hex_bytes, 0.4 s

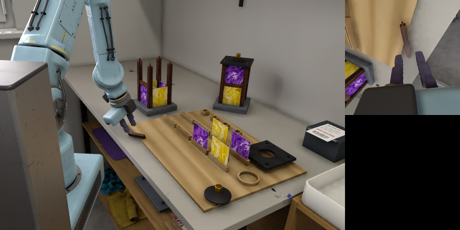R -122 449 899, 32 93 18, -51 33 -79, 24. Base. Camera 504, 1 42 91, 100 -3 0

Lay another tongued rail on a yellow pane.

81283293784D80680FBFE800800800
